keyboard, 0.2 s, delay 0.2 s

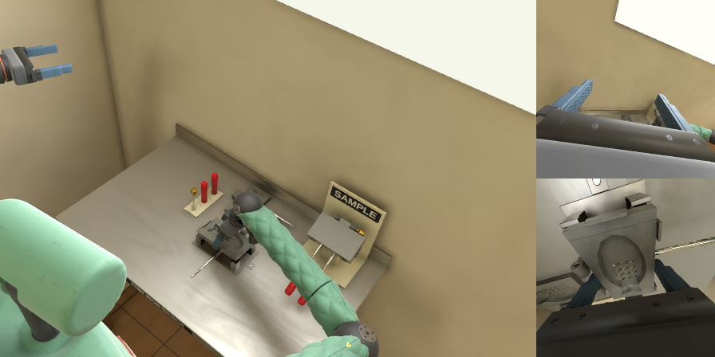R -17 1282 947, -29 95 13, -61 -8 -79, 92. L -467 715 1060, 82 7 56, 57 -10 -82, 110. Camera 1348, 7 72 69, 100 -10 0

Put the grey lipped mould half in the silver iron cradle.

R> f1 w1 j1 x10
